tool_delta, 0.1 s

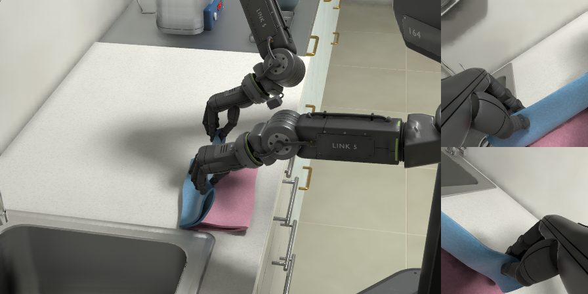R -31 801 1282, -27 96 -11, -96 -26 9, 0, tips 13 30 104, 19 42 106, 4 41 106, -10 38 102, -23 40 92. L -48 798 1119, -28 94 20, 95 30 -8, 1, tips 15 -28 105, 18 -42 106, 6 -42 104, -10 -40 101, -23 -40 92. Camera 886, -1 54 84, 100 2 0

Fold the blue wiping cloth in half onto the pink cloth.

R495455519499499502500t505539477i495475485m500488493l500501500 L498547519503505503499t504459475i496525486m498508496r500502499
